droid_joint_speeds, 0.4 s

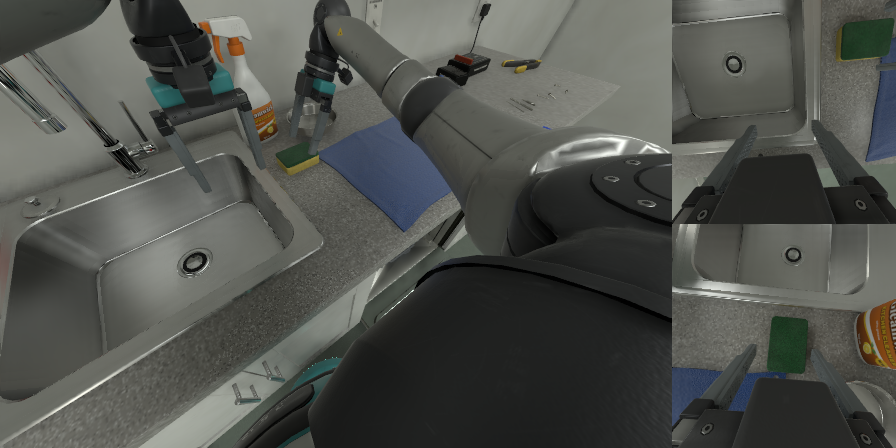R joints 69 39 -41 54 -100 104 99, 511 -269 64, 0 40 -91, 100 1 0, 80. L joints 98 4 -82 81 96 -100 78, 393 -79 141, 0 0 -100, 0 -100 0, 80. Torso joints 246. Camera 70 -44 377, 48 -36 -80, -59 -80 0

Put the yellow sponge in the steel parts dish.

[-0.09, -0.10, -0.06, -0.21, -0.06, -0.20, -0.16, 0.00, 0.00, 0.00, 0.00, 0.00, 0.00, 0.00, 0.00, 0.00, 0.000]
